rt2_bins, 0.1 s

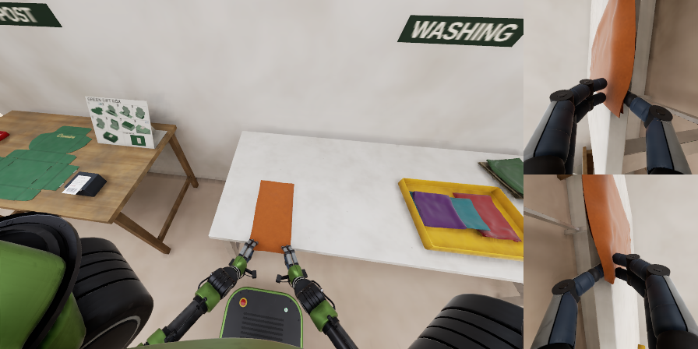R 352 -64 5, 89 38 -25, 27 0 96, 3, tips 0 -9 143, 12 11 145, -12 11 145. L 352 83 5, 89 -37 -25, -27 0 -96, 12, tips 0 15 146, 12 -14 147, -12 -14 147. Base. Head 8 52. Camera 104 10 861, 61 9 -79, 14 -99 0

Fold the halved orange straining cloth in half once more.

0 128 128 129 128 130 128 248 128 128 128 128 128 128 128 128 128 128 128 128 128 130 128 234 128 127 128 128 129 128 128 128 128 128 128 128 128 128
